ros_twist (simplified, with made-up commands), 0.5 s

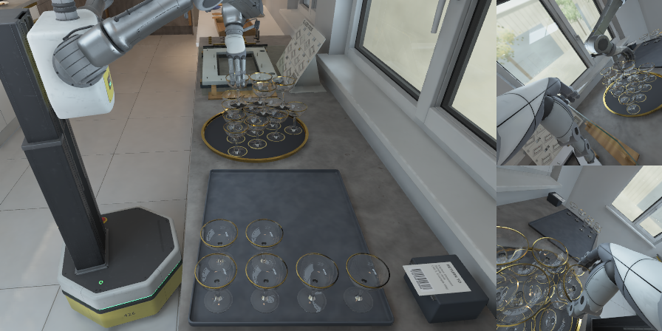R 582 -80 238, 0 -1 -100, -27 -96 1, 78, tips 11 7 134, 25 102 137, 8 100 136, -11 99 131. L 517 348 384, 23 -21 -95, -71 63 -31, 104, tips 9 10 133, 25 -112 135, 6 -113 135, -11 -113 131. Base. Camera 227 -1237 704, 26 77 -58, 95 -32 0

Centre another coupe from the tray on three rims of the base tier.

right_twist: {linear: {x: 0.012, y: -0.001, z: -0.015}, angular: {x: 0.03, y: 0.01, z: -0.03}}
right_gripper: {position: 0.063}
right_thumb: {thumb_x: 0.000, thumb_y: 0.000, thumb_z: 0.000}
right_index: {index_x: 0.000, index_y: 0.000, index_z: 0.000}
right_middle: {middle_x: 0.000, middle_y: 0.000, middle_z: 0.000}
right_ring: {ring_x: 0.000, ring_y: 0.000, ring_z: 0.000}
left_twist: {linear: {x: 0.000, y: 0.000, z: 0.000}, angular: {x: 0.00, y: 0.00, z: 0.00}}
left_gripper: {position: 0.104}
left_thumb: {thumb_x: 0.000, thumb_y: 0.000, thumb_z: 0.000}
left_index: {index_x: 0.000, index_y: 0.000, index_z: 0.000}
left_middle: {middle_x: 0.000, middle_y: 0.000, middle_z: 0.000}
left_ring: {ring_x: 0.000, ring_y: 0.000, ring_z: 0.000}
cmd_vel: {linear: {x: 0.000, y: 0.000}, angular: {z: 0.000}}
